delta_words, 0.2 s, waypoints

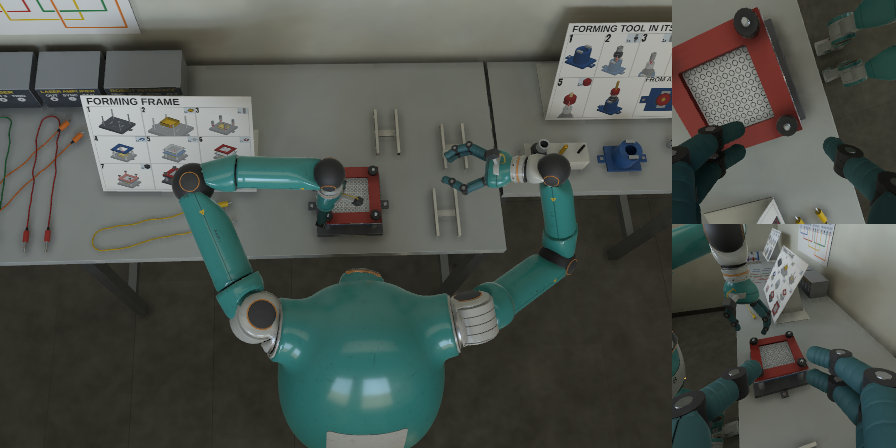R 328 1462 647, -87 45 20, 20 -4 98, 40, tips 0 -29 146, 12 28 146, -12 28 146. L 51 1626 606, 4 100 4, -37 5 -93, 70, tips 0 44 145, 12 -43 146, -12 -43 147. Base. Camera 1784, 4 94 33, 100 -4 0

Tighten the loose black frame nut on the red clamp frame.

R right 0 close 1t500500500i500499500m500500500 L up 28 near 1 tipaway 2 ccw 18 tipright 4 open 1t500500500i500500500m500500500 B500500500
